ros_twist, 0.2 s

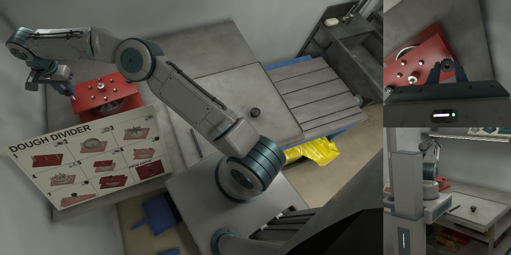R 651 378 146, 1 0 -100, 53 85 0, 31. Base. Camera 18 224 809, 36 -24 -90, -51 -86 2

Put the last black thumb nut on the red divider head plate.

twist: {linear: {x: 0.001, y: -0.002, z: -0.016}, angular: {x: 0.00, y: 0.00, z: 0.00}}
gripper: {position: 0.000}
cmd_vel: {linear: {x: 0.000, y: 0.000}, angular: {z: 0.00}}
